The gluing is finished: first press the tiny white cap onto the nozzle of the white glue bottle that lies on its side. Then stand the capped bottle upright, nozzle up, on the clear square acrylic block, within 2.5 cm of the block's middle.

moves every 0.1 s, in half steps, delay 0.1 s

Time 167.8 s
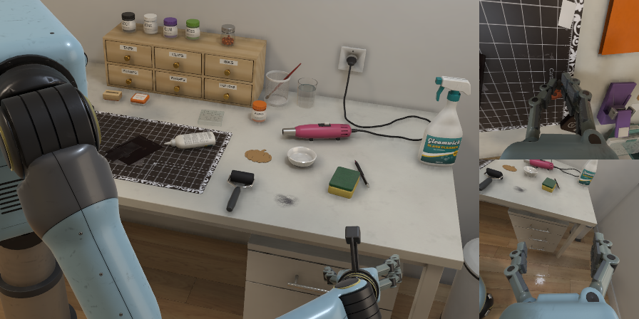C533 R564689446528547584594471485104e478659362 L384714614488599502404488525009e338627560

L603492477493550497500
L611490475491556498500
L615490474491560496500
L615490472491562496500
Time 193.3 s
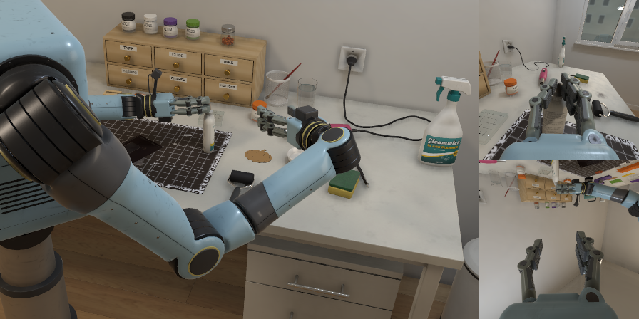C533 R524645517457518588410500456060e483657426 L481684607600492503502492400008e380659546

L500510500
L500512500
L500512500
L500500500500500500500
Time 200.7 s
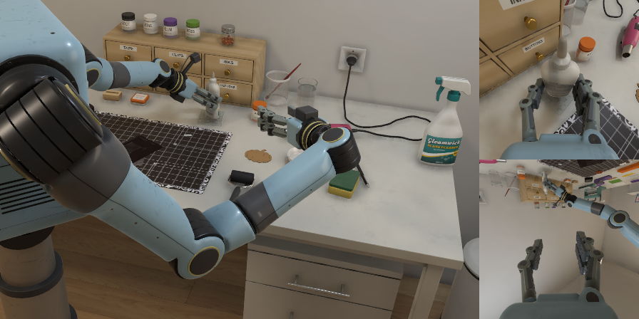C533 R524645517457518588410500456060e483657426 L482704652567557548558500419053e407641560

L500498498
hold
hold
hold
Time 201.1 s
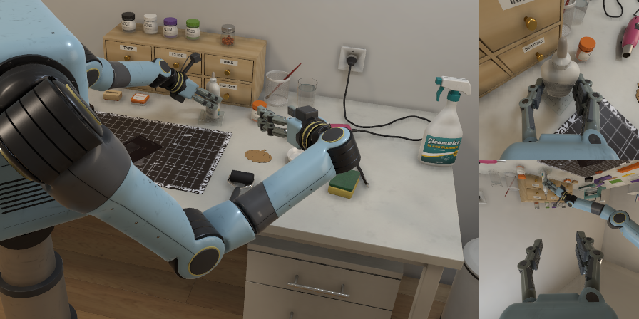C533 R524645517457518588410500456060e483657426 L482704652567557548558500419053e407641560

hold
L500498500500500500525
hold
hold
hold
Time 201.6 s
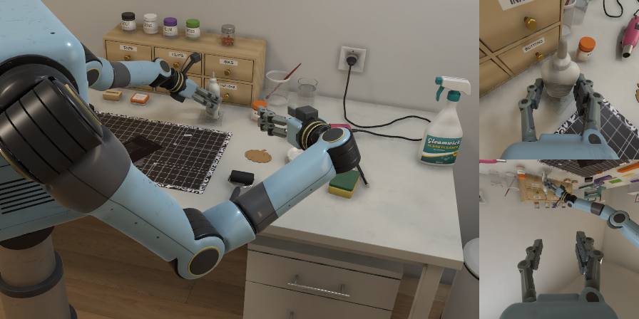C533 R524645517457518588410500456060e483657426 L482704652567557548558500419061e407641560

hold
hold
L498500498500500500522
L495498497
L490494494
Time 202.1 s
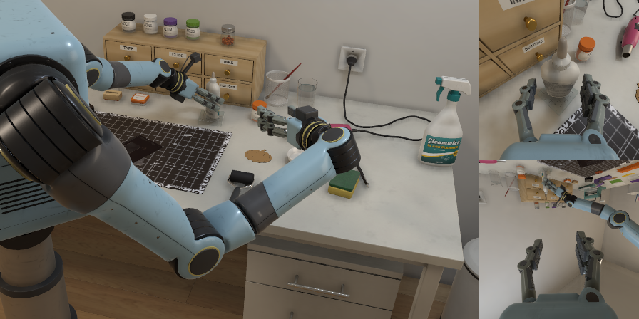C533 R524645517457518588410500456060e483657426 L482704652567557548558500419078e407641560

L481488488
L469482480
L452472470500504500500
L440464460500508498500
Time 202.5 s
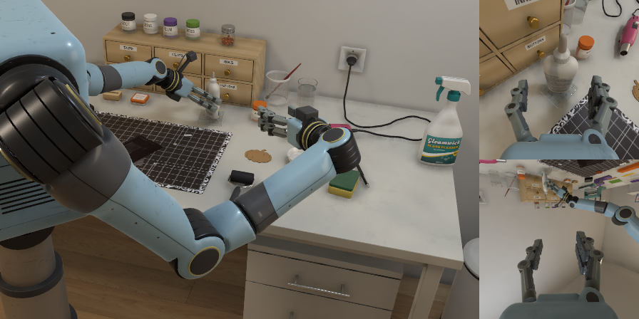C533 R524645517457518588410500456060e484657426 L479702650566558548558500419100e398647557

L435462457500514498500
L441464458500518498500
L457472464498516498500
L472480476498510498500
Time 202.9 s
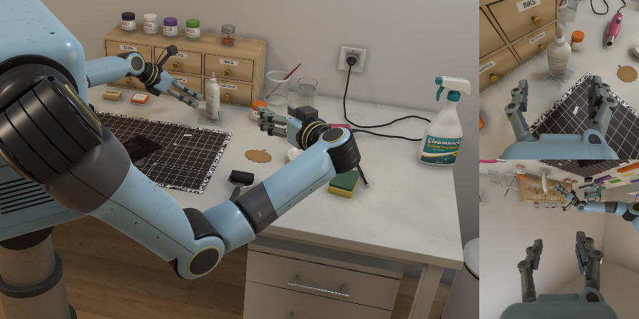C533 R524645517457518588410500456060e484657426 L465694640570558542551500414100e374651556

L485488487500506500500
hold
hold
hold
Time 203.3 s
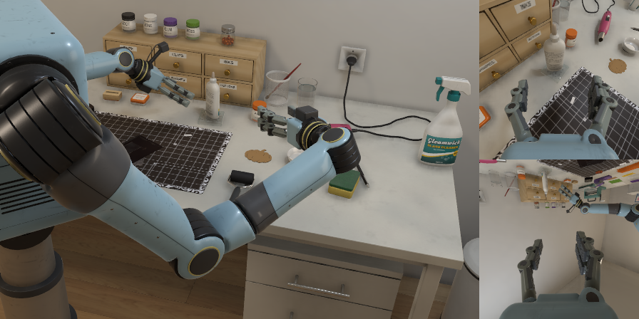C533 R524645517457518588410500456060e484657426 L462691637572558538547500411100e367649556

hold
hold
hold
L498498500
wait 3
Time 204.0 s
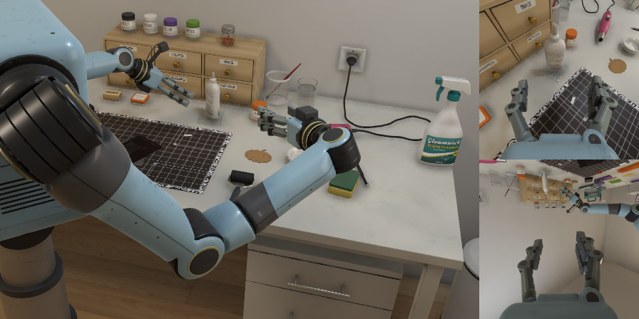C533 R524645517457518588410500456060e483657426 L462691637572558538546500411100e367649556

hold
hold
hold
hold
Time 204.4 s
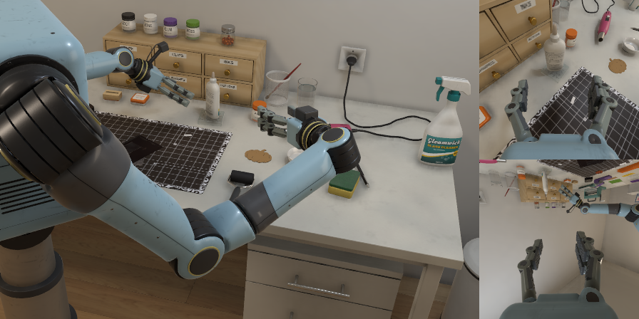C533 R524645517457518588410500456060e483657426 L462691637572558538546500411100e367649556

hold
hold
hold
hold
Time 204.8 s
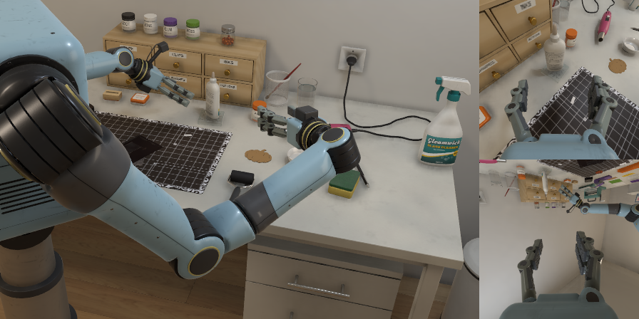C533 R524645517457518588410500456060e483657426 L462691637572558538546500411100e367649556

done
